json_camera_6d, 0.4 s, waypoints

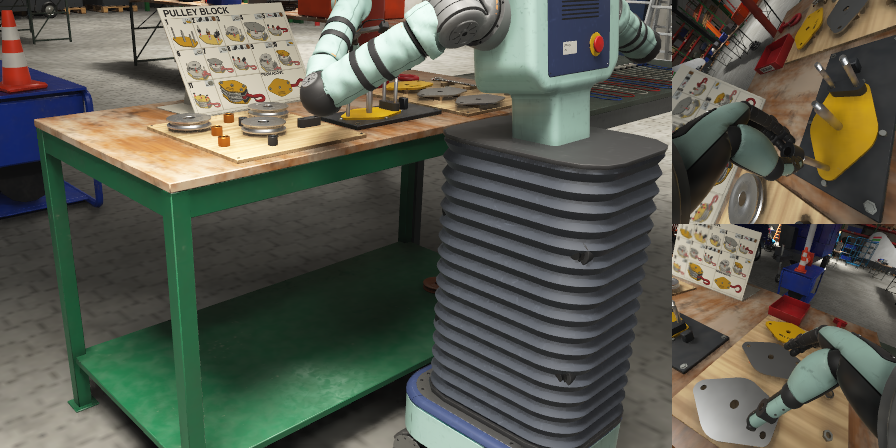R 445 -508 1988, -39 92 -4, -69 -26 67, 81, tips 13 -10 103, 18 89 104, 3 90 105. L 35 -368 1762, -1 93 36, 12 36 -93, 16, tips 12 -24 104, 18 -52 105, 4 -53 105. Base. Camera 1248, 1 -94 -35
{"right": {"position": [0.445, -0.508, 1.988], "rotation": [-0.611, -0.288, -0.737, -0.690, -0.263, 0.675], "gripper": 0.081, "thumb": [0.013, -0.010, 0.103], "index": [0.018, 0.089, 0.104], "middle": [0.003, 0.090, 0.105]}, "left": {"position": [0.035, -0.368, 1.762], "rotation": [0.993, -0.035, 0.113, 0.118, 0.356, -0.927], "gripper": 0.016, "thumb": [0.012, -0.024, 0.104], "index": [0.018, -0.052, 0.105], "middle": [0.004, -0.053, 0.105]}, "base": [0.000, 0.000, 0.000]}

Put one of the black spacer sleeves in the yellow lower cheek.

{"right": {"position": [0.445, -0.508, 1.988], "rotation": [-0.612, -0.287, -0.737, -0.690, -0.263, 0.675], "gripper": 0.081, "thumb": [0.013, -0.010, 0.103], "index": [0.018, 0.089, 0.104], "middle": [0.003, 0.089, 0.105]}, "left": {"position": [0.035, -0.359, 1.766], "rotation": [0.993, -0.035, 0.113, 0.118, 0.357, -0.927], "gripper": 0.001, "thumb": [0.013, -0.033, 0.103], "index": [0.017, -0.046, 0.103], "middle": [0.004, -0.049, 0.104]}, "base": [0.000, 0.000, 0.000]}
